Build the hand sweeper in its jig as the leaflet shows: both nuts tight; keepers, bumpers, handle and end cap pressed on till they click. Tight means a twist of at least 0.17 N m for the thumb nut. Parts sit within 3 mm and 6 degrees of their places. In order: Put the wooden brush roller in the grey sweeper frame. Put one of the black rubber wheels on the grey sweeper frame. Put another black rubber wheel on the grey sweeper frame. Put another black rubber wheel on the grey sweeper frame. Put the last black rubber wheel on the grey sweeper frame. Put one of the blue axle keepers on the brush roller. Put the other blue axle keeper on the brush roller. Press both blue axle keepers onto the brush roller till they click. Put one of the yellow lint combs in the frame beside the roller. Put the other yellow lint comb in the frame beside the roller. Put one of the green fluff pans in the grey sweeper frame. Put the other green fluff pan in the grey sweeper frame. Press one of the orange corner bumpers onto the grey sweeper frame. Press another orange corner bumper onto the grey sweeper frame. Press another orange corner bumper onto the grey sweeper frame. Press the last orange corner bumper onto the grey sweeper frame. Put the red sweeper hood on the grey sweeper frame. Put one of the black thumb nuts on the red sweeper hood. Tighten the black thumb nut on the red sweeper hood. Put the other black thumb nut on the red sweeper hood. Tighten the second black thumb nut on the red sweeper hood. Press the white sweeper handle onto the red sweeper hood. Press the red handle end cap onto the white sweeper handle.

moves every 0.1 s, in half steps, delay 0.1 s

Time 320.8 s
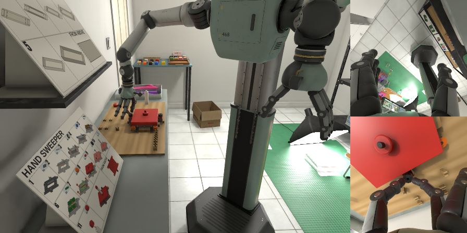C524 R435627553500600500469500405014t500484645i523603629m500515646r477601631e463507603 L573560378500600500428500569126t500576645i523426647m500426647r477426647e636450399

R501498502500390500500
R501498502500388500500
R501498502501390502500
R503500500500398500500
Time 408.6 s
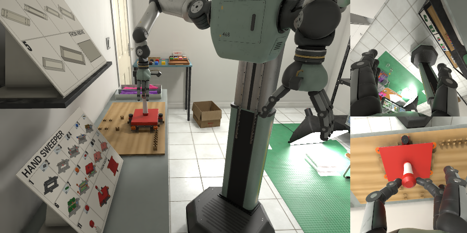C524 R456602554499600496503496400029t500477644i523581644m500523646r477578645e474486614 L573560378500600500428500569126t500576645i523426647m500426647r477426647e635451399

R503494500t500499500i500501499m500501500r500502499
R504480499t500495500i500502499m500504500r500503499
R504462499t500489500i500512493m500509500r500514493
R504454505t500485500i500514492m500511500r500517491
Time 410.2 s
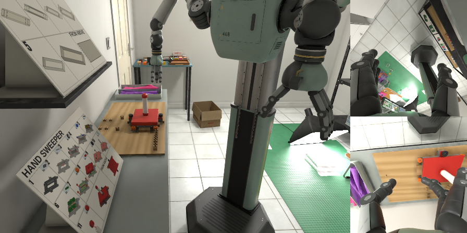C524 R472592600499600496503496400055t500463644i523600631m500535646r477602629e508457623 L573560378500600500428500569126t500576645i523426647m500426647r477426647e635450399

R515498540
R507498518
hold
hold
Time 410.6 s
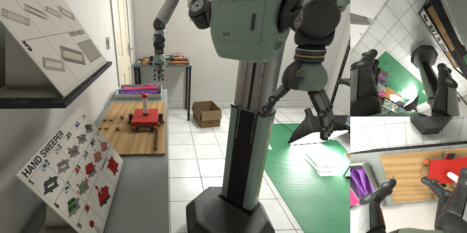C524 R474591607499600496504496400055t500463644i523602629m500535646r477602629e513455623 L573560378500600500428500569126t500576645i523426647m500426647r477426647e635450399

hold
hold
hold
hold
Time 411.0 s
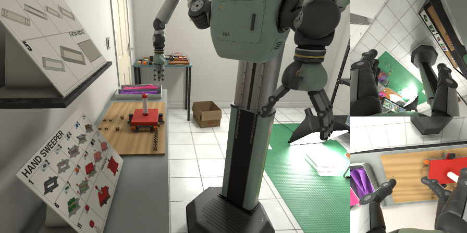C524 R474591607499600496503496400055t500463644i523602629m500535646r477602629e513455623 L573560378500600500428500569126t500576645i523426647m500426647r477426647e635450399

hold
hold
hold
hold
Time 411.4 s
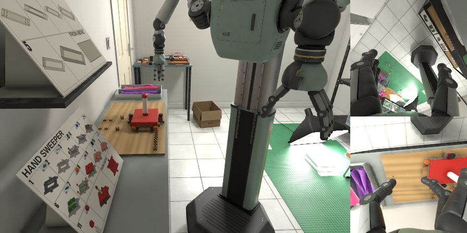C524 R474591607499600496503496400055t500463644i523602629m500535646r477602629e513455623 L573560378500600500428500569126t500576645i523426647m500426647r477426647e635450399

done
